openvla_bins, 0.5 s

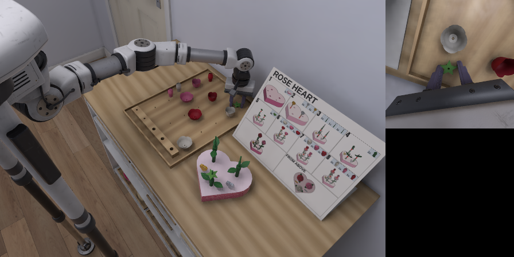R 185 -103 1189, 0 65 76, -98 -17 14, 35. Base. Camera 858, 0 -65 -76

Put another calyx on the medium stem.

109 100 78 128 126 125 0 128 128 128
